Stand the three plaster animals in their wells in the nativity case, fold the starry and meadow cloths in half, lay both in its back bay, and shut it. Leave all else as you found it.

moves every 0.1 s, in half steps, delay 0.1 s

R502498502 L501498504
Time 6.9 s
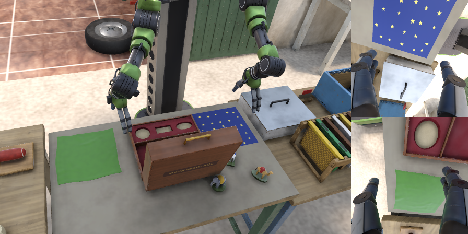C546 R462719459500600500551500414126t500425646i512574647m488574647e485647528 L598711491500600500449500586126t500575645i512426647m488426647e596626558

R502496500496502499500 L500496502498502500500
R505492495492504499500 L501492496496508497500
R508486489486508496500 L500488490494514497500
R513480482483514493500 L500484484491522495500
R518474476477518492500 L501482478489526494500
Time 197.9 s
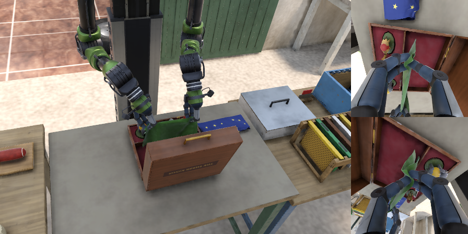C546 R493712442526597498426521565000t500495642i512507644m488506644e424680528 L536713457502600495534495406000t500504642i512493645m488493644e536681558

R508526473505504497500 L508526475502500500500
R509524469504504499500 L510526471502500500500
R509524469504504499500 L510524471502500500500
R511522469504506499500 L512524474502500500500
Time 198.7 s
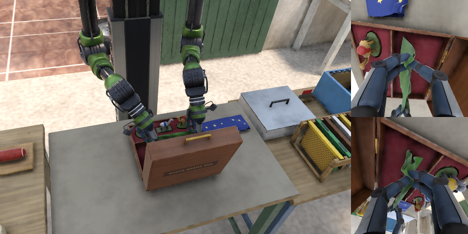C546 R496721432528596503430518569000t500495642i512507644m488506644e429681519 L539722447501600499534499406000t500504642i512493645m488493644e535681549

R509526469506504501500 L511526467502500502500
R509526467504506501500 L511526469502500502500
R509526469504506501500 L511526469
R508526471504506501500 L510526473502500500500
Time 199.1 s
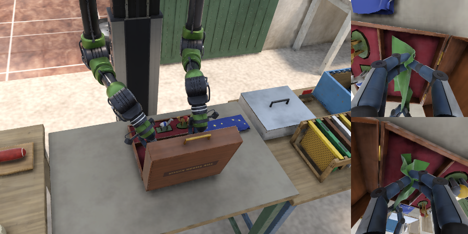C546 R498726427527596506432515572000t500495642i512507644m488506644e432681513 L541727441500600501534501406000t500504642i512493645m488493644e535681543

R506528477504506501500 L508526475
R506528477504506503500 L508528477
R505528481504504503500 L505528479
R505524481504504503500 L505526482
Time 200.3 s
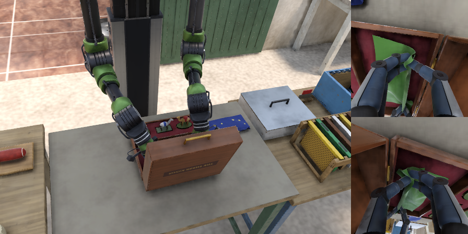C546 R501737418525597508437510577000t500495642i512507644m488506644e437680504 L544738433500600502534502406000t500504642i512493645m488493644e536680535

hold
R499492506502500500500 L499494506502500500500
R497486510502498500500 L499486510
R496478514502496500500 L498478516504500501500
R493472519502494498500 L495470519
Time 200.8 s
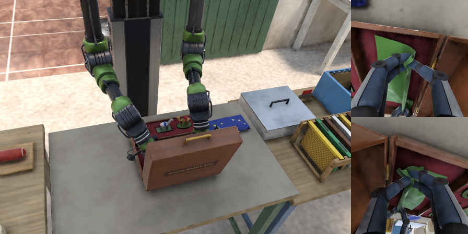C546 R500736418524597509436509577000t500495642i512507644m488506644e436680504 L544737434499600503534503406000t500504642i512493645m488493644e536680535

R492468523504494499500 L492464523504500503500
R490466525506494499500 L492462525506500503500
R490464525506494501500 L492462527508500503500
R490462525506494501500 L492462529508500501500
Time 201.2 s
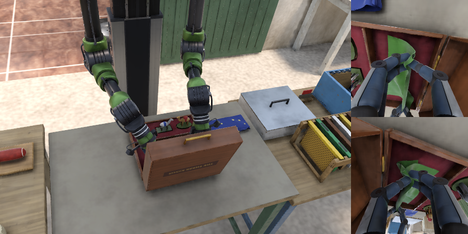C546 R499731422525596512434508574000t500495642i512507644m488506644e435681506 L543731437498600505534505406000t500504642i512493645m488493644e535680537

R490462527506494499500 L490462529508500501500
R488464528506494499500 L490460529508500501500
R487466530508494499500 L488460528508500503500
R487466530508494501500 L490460529508500503500
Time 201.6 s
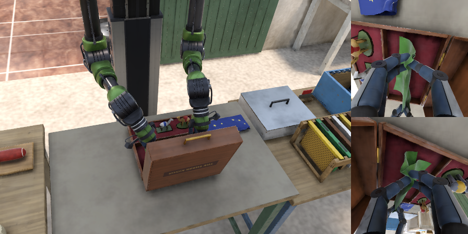C546 R497724427524596516431505572000t500495642i512507644m488506644e434681508 L541725442497600509534510406000t500504642i512493645m488493644e535680539

R487466530508494501500 L489462531508500503500
R487468530508494501500 L491466533508498503500
R487470534508494499500 L489470535508498501500
R488474537506494499500 L488472537510496501500
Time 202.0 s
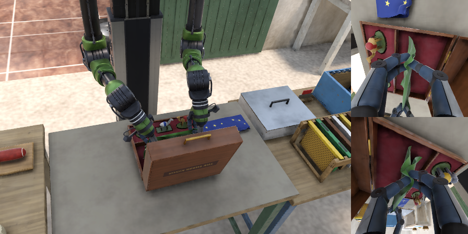C546 R495719432523595522429502570000t500495642i512507644m488506644e434681509 L539718447495599514534514407000t500504642i512493645m488493644e535681540

R486478540506494499500 L486476538510496501500
R486484538506494499500 L486480536508496501500
R489488533506494499500 L489486533506496501500
R492492525 L492492525
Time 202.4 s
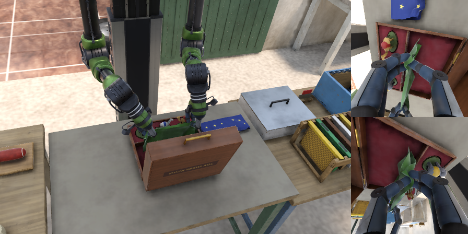C546 R493715438523594526426500568000t500495642i512507644m488506644e432681512 L536714454494598518536519409000t500504642i512493645m488493644e535681542

R496494516
L499498508502500500500
hold
L500498502
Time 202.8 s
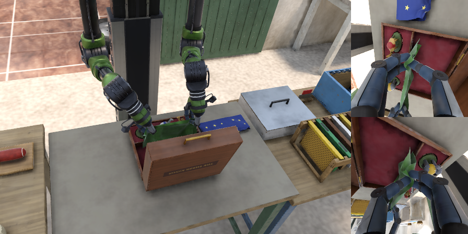C546 R492715441523593527425499567000t500495642i512507644m488506644e431681514 L536714456494598520537520409000t500504642i512493645m488493644e535681543

hold
hold
hold
hold
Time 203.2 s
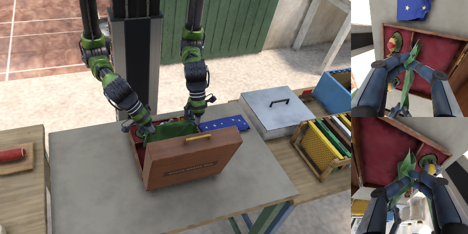C546 R492715441523593527425499567000t500495642i512507644m488506644e431681514 L536714456494598520537521409000t500504642i512493645m488493644e535681543

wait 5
R499502506502500500500 L499502504
R497504510 L499506508502500500500
R496508514504500501500 L498512512
R496510514 L498514514502500502500
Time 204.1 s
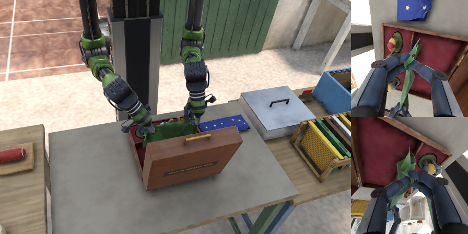C546 R492715441523593528425498567000t500495642i512507644m488506644e431681514 L536714456494598520537521409000t500504642i512493645m488493644e535681544

R496514514504498501500 L498514512502500502500
R496514514504498501500 L499516510504500503500
R497514510506498501500 L499514506
R497512504 L500512502504500501500
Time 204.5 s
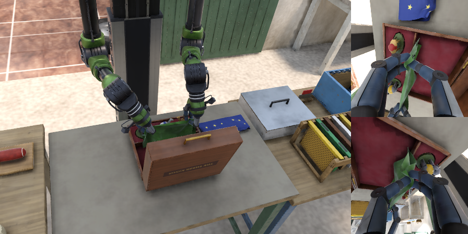C546 R492717444522593531425496566000t500495642i512507644m488506644e431681515 L535717458493597522536523410000t500504642i512493645m488493644e535681545

R501508496504502503500 L501510496
R504506488 L503508490
R507506479502504502500 L507506481
R510506471 L508504473
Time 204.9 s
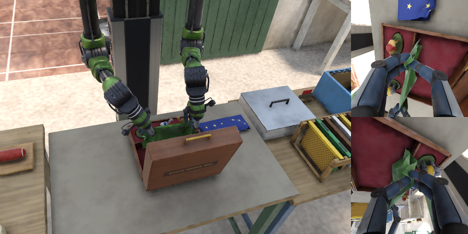C546 R492719442521592533425494566000t500495642i512507644m488506644e431681514 L536719457493597524536525410000t500504642i512493645m488493644e535681544

R511504467500504500500 L509506467
R511504467500504500500 L509506465
R509506467500504502500 L511506467498500500500
R508508471498504502500 L513506470496500499500
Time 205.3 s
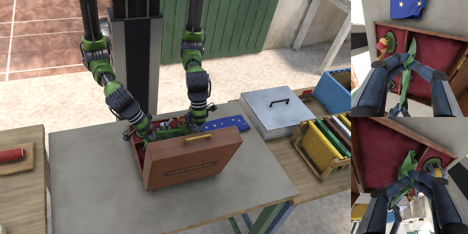C546 R494720437522592533427493568000t500495642i512507644m488506644e433681509 L537720451493597524536525410000t500504642i512493645m488493644e535681539

R508510471498504502500 L514510472
R508514471496506501500 L512514474496500497500
R508516471496506501500 L510516475496500497500
R508516475 L507518479
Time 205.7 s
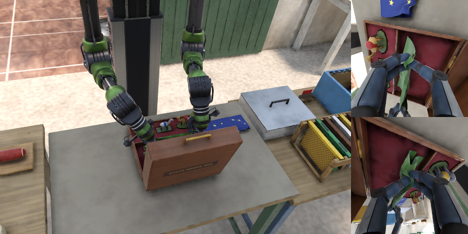C546 R496723431522593531429493570000t500495642i512507644m488506644e435680505 L539722446493597522537523410000t500504642i512493645m488493644e535680535

R505512481498504502500 L507514483496500499500
R504508486 L506510487
R501504492498502502500
hold
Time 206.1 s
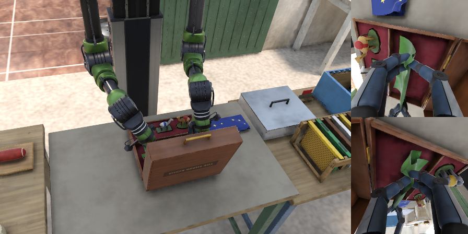C546 R497725427521593530431493572000t500495642i512507644m488506644e437680502 L541725442494598520537521409000t500504642i512493645m488493644e536680533

hold
hold
R500500498 L500502498
R503504492 L501506494498500500500
R504508486498502500500 L504510488
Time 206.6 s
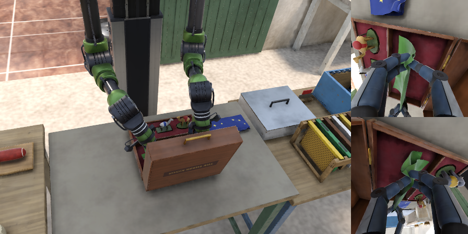C546 R497725427521593529431493572000t500495642i512507644m488506644e437680502 L541725442494598520537521409000t500504642i512493645m488493644e536679532

R504512484498504502500 L506514487498500500500
R507514483 L507516483496502499500
R509518481496504501500 L507518481
R507518481496504501500 L507518479496502499500
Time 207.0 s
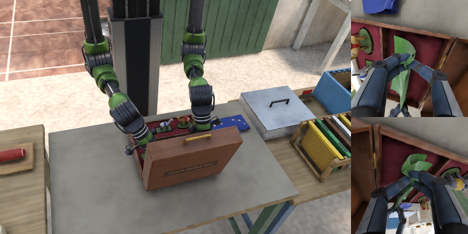C546 R498728424521594528432493573000t500495642i512507644m488506644e438680500 L541728439494598519536520409000t500504642i512493645m488493644e536679531

R505520482496504501500 L505520479494500499500
R504518484496504501500 L505520482494500497500
R506518485494504501500 L506522485494500497500
R504518484492504501500 L506522487492500497500
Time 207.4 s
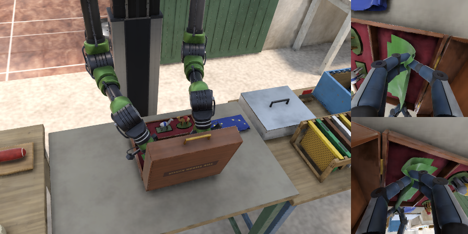C546 R499731420521595525434495575000t500495642i512507644m488506644e439679498 L543732435495599516536517408000t500504642i512493645m488493644e536679529

R502520486492504499500 L506522487492500499500
R502520488494504499500 L504520488492500499500
R501518492494504499500 L505518491
R503514494 L503516492494500497500
